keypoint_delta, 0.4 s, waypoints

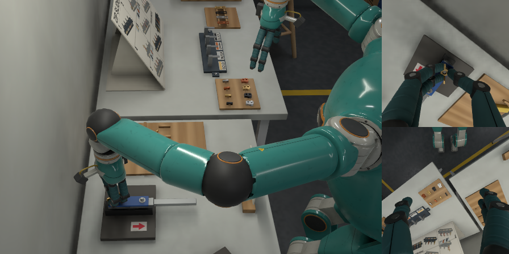R 232 730 1063, 0 100 0, -47 0 -88, 126, tips 0 -75 146, 12 74 147, -12 74 147. L -157 900 688, 0 100 0, -56 0 83, 4, tips 0 12 145, 12 -9 146, -12 -9 146. Camera 971, 2 69 72, 100 -3 0

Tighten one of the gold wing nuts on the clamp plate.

R500500500 L500499499507500498495500502t500479489i500518491m500516492
